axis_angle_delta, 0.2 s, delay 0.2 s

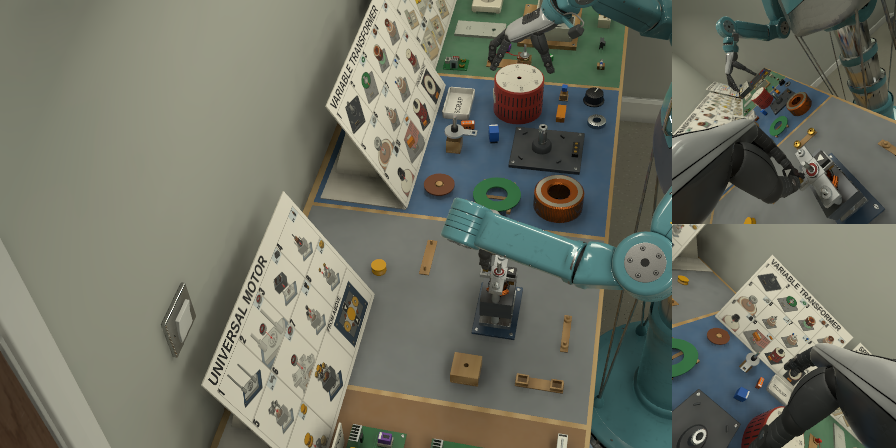R 419 -209 1048, 0 0 -100, 100 0 0, 96, tips 15 -12 123, 21 106 124, 4 106 125. L 413 290 1002, -2 -1 -100, 1 100 -1, 5, tips 15 -33 124, 15 -60 125, 7 -45 63. Base. Camera 262 1402 2280, 25 -65 -72, -96 -26 -10

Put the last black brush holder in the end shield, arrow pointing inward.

right position: 0.0 0.0 0.0
left position: 0.1 -0.1 -0.3; rotation: 0.01 0.88 -0.47 0.8; gripper: 0.0; thumb: 0.1 -1.3 -0.4; index: 0.2 1.3 -0.4; middle: 0.0 0.0 0.0
